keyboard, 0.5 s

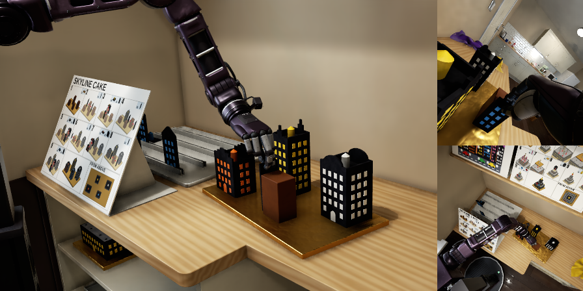R 74 366 981, 19 95 -26, 42 -32 -85, 0, tips 13 32 104, 20 44 106, 6 45 106, -8 35 50, -18 34 45. Base. Camera 486, -2 31 95, 100 8 0

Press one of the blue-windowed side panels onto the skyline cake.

> f3 s2 x1 middle 0 -1 0
